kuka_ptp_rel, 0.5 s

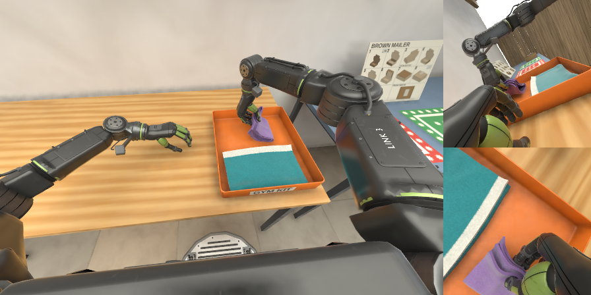R joints 93 18 -101 54 98 -88 -53, 573 -196 86, -6 -64 -76, 0 77 -64, 9, tips 17 34 125, 22 58 126, 4 58 126, -13 51 122, -28 52 110. L joints 58 51 -69 90 138 -52 -70, 464 108 77, -7 -55 -83, -18 83 -53, 31, tips 15 -24 124, 21 -70 126, 4 -70 125, -13 -70 122, -28 -72 109. Torso joints 364. Base. Head -5 52. Camera 98 -6 525, 61 -6 -79, -9 -100 0

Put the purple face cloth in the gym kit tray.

R: PTP_REL {A1 -2.28, A2 -3.69, A3 -0.56, A4 -2.39, A5 -1.69, A6 1.21, A7 1.87}
R: GRIP(0.0)
L: GRIP(31.1)
